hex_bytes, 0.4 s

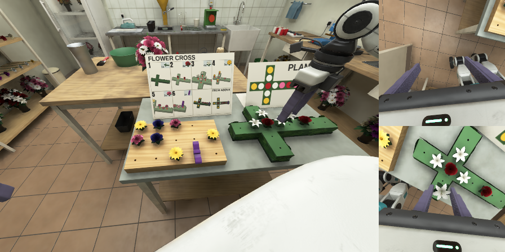R 345 297 333, 0 100 0, 89 0 46, 47. L -401 249 39, 0 100 0, 90 0 44, 128. Base. Head -26 46. Camera 424, 0 73 69, 100 0 0

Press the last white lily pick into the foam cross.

7FD82B84E800800800B5B800800800800800800000800800800800800
